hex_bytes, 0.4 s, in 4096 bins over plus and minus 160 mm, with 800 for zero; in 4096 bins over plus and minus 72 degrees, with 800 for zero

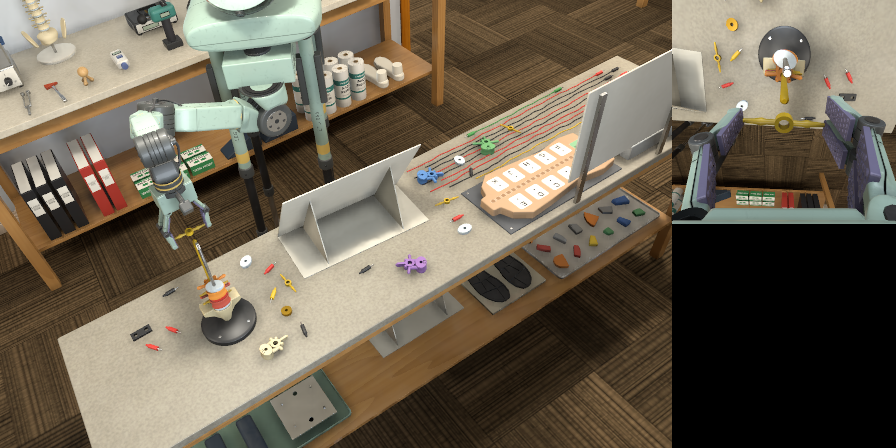R -454 953 953, 0 100 -1, -81 0 -58, 81. Base. Camera 2039, -8 71 70, 99 11 0

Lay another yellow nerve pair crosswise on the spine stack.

8BA80984980080080057C800800800
